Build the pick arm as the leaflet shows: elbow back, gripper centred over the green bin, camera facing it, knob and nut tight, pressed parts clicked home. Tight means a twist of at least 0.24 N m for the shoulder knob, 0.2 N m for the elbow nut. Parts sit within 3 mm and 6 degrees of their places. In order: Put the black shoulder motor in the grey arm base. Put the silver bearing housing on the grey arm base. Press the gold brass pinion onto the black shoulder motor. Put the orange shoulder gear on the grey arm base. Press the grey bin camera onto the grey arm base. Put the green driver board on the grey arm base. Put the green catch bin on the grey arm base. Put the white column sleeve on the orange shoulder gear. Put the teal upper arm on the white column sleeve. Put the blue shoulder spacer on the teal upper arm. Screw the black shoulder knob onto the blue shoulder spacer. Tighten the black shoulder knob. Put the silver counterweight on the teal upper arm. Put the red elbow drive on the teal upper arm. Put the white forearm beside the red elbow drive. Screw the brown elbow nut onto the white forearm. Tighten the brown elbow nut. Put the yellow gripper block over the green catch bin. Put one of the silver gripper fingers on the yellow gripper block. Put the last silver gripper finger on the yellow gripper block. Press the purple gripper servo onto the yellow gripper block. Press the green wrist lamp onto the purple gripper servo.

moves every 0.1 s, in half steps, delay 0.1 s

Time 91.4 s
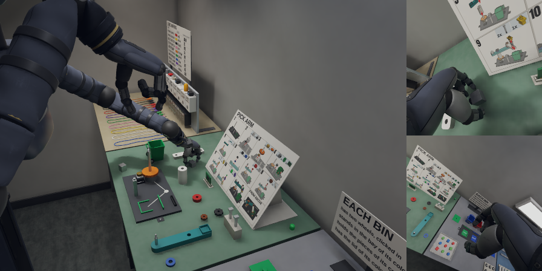C528 R473560390500600500593500537023t514521624i515574625m506543574r490540566l479539559e429563323 L491694548500600500426500433028t515483624i515423625m506457574r490460566l479461560e400619557

hold
hold
Lt500496500i499504500
Lt500495500
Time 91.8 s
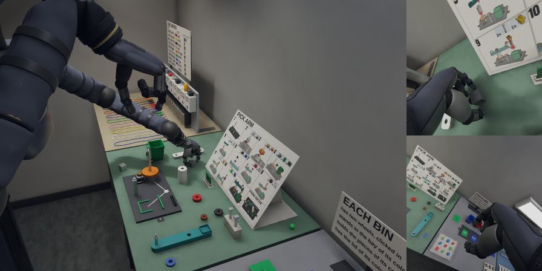C528 R473560390500600500593500537023t514521624i515574625m506543574r490540566l479539559e429563323 L491694549500600501426500433028t515483624i515423625m506457574r490460566l479461560e400619557

Li500505500
Lt500496500i500505500
Li500505500
Lt500497500i500505500
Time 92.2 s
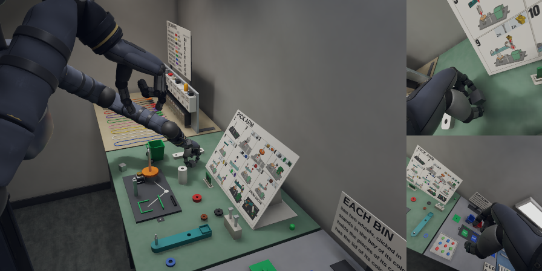C528 R473560390500600500593500537023t514521624i515574625m506543574r490540566l479539559e429563323 L491694549500600501426500433019t515477624i515429625m506457574r490460566l479461560e400619557

Lt500497500i500505500
Lt500497500i500505500
Lt500497500i500505500
Lt500497500i500505500
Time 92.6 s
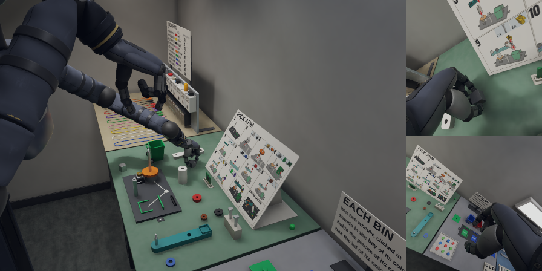C528 R473560390500600500593500537023t514521624i515574625m506543574r490540566l479539559e429563323 L491694549500600501426500433014t515474624i515435626m506457574r490460566l479461560e400619557

Lt500497500i501506500
Li501505499
Lt501490498i502510497m500500497r500500497l500500498
L500500500t501484495i502515494l501500497
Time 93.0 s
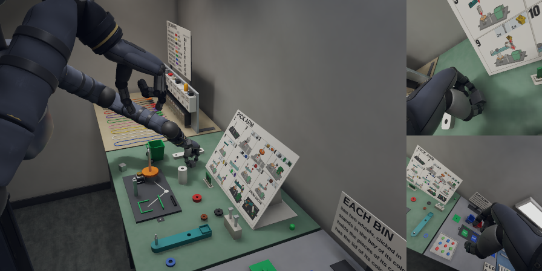C528 R473560390500600500593500537023t514521624i515574625m506543574r490540566l479539559e429563323 L491694549500600501426500433012t515474624i516438625m506457573r490460565l478461559e400619557

Lt501482495i502515494m500500497r500500497
Lt501481495i502517495m500500497r500500497l501499497
Lt502482495i503517495m500500497r500500497
Lm500500497r500500497l500500498
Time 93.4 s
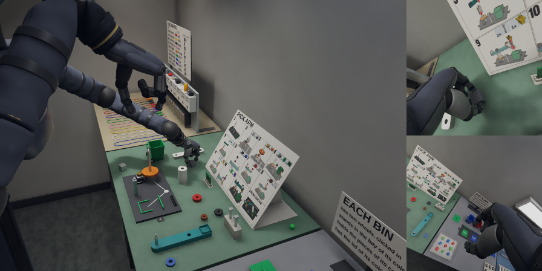C528 R473560390500600500593500537023t514521624i515574625m506543574r490540566l479539559e429563323 L491694549500600501426500433011t515473624i515437626m507456570r490460561l479460555e400619557

Lm500500497r500500497l500500498
L500494500
L500474500500502500500m500500497r500499497l500499498
L498450499500506500500
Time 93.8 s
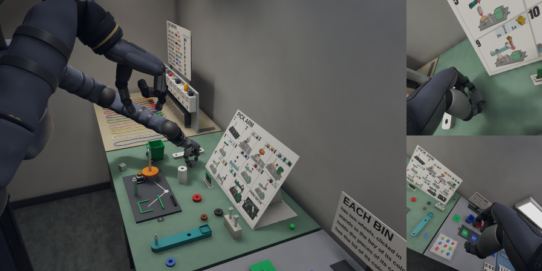C528 R473560390500600500593500537023t514521624i515574625m506543574r490540566l479539559e429563323 L491691549500600501426501433011t515473624i516437626m507456566r490460559l479460553e399618558

L492446492500518500500m500500497l500499498
L484452483500530500500m500499498r499499499
L480466478498536500500e476470537
L478480478498536500500
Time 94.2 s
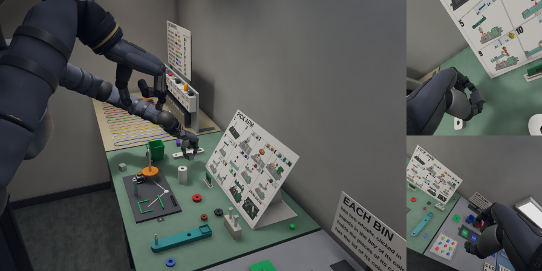C528 R473560390500600500593500537023t514521624i515574625m506543574r490540566l479539559e429563323 L488681545500600501414501449011t515473624i516437626m507455563r490458557l478459551e395613565

L479488480500536500500m500499499r500499499l500499499
L478490478500538500500
L480490478500538500500
L480490478498538500500
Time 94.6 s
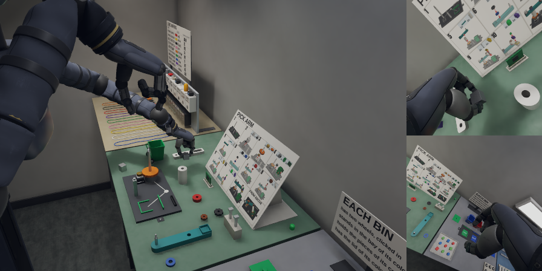C528 R473560390500600500593500537023t514521624i515574625m506543574r490540566l479539559e429563324 L483679541501600501403501475012t515473624i516437626m507455563r490458556l478458551e390609570

L480490476498538500500
L480488478500538500500
L481488480500538500500
L481486480498538500500
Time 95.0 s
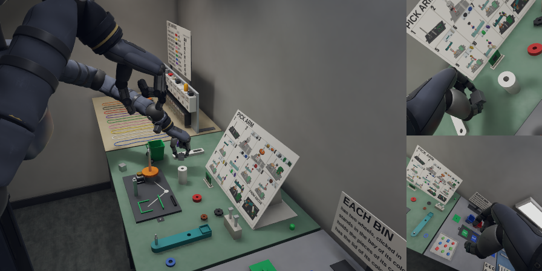C528 R473560390500600500593500537023t514521624i515574625m506543574r490540566l479539559e429563324 L479676536501600501400501504012t515473624i516437626m507455563r490458556l478458551e387604574

L476488479498538500500
L478486476500538500500
L478488478500536500500
L480490478500538500500
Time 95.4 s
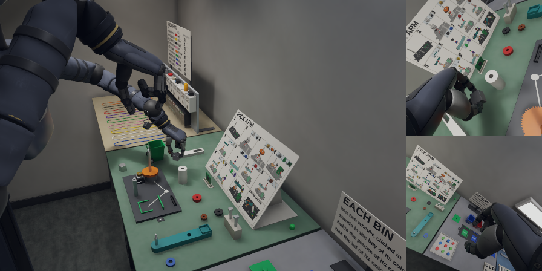C528 R473560390500600500593500537023t514521624i515574625m506543574r490540566l479539559e429563324 L474673530501600501407501536012t515473624i516437626m507455563r490458556l478458551e386599577

L478488478500538500500t503483495r500499500e504474509
L478486476498538500500
L480486478499538502500
L481488480500538502500
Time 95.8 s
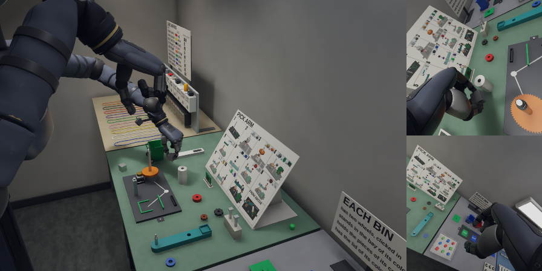C528 R473560390500600500593500537023t514521624i515574625m506543574r490540566l479539559e429563324 L469671526500600500419500558012t516473624i516437626m507455563r490457556l478458551e386594578

L481486480500538500500
L478486478500538500500
L480486478500538500500
L485490479500536500500
